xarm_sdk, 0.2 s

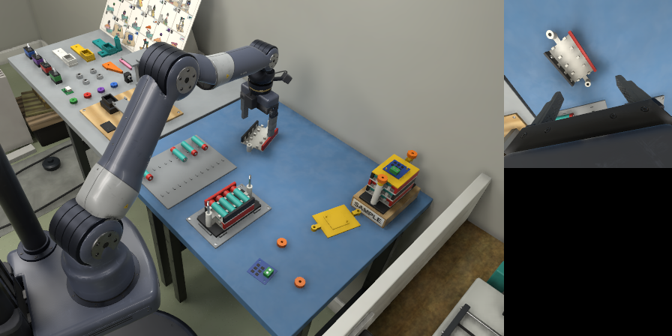R 601 232 97, 0 0 -100, 24 -97 0, 102. Base. Camera 72 -612 878, 38 61 -70, 87 -49 4
arm.set_servo_cartesian([600.6, 231.6, 97.2, -179.9, 0.2, 14.0])
arm.set_gripper_position(790)
base.move(0.0, 0.0, 0.0)

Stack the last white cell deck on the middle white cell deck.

arm.set_servo_cartesian([628.9, 261.5, 73.8, -180.1, -0.2, 27.5])
base.move(0.1, -0.2, 0.0)
